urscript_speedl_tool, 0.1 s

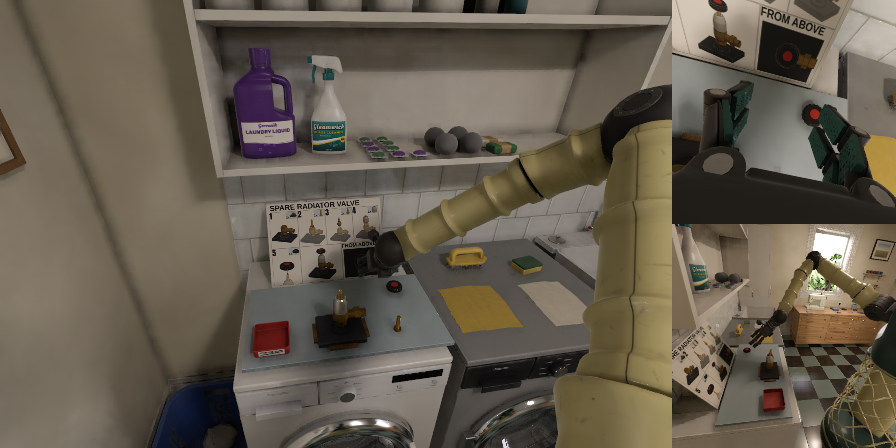R 121 593 795, -6 74 67, 99 -1 10, 78. Camera 760, 0 49 87, 100 0 0

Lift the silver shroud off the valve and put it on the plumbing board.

speedl(in_tool([-0.015, -0.183, -0.173, 0.18, -0.05, -0.19]), a=5)
rq_move(76)
